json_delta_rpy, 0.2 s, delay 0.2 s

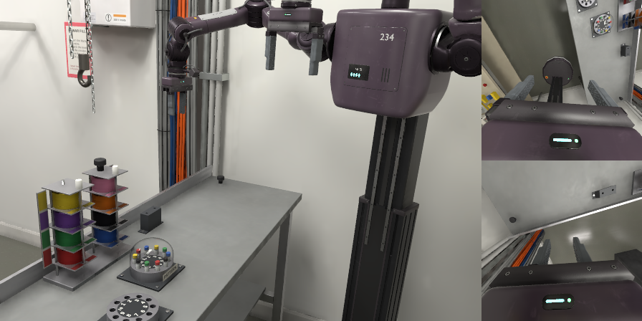R 287 -654 1150, 0 0 -100, 98 18 0, 44. L 445 -30 1363, 0 0 -100, 0 -100 0, 110. Base. Camera 1178 548 1424, -69 -67 -29, -71 70 6

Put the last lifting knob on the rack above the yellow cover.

{"right": {"position": {"x": -34.6, "y": -6.4, "z": -31.4}, "rotation": {"roll": 0.1, "pitch": 0.0, "yaw": 19.0}, "grip": 0.51}, "left": {"position": {"x": -0.7, "y": -0.1, "z": 0.2}}}
